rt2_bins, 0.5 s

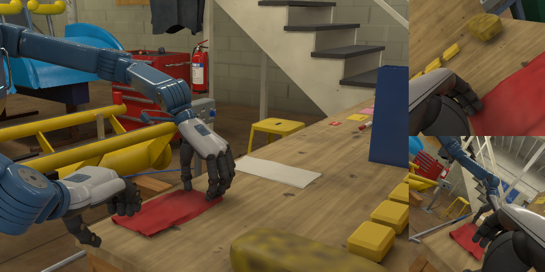R 559 -563 926, 23 42 -88, 44 76 48, 59, tips 22 26 177, 30 107 178, 6 107 178, -18 107 173, -39 110 155. L 789 -321 882, 0 -1 -100, -67 74 -1, 66, tips 16 -8 177, 29 -96 178, 6 -95 178, -17 -96 172, -39 -100 155. Camera 681 -1382 1345, 10 96 -28, 99 -11 -1

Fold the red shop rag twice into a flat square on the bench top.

0 152 143 127 82 158 101 150 128 126 128 128 127 128 128 127 128 128 128 128 128 128 128 128 128 128 128 128 128 125 128 128 128 128 128 128 128 128 128 128 128 128 128 128 128
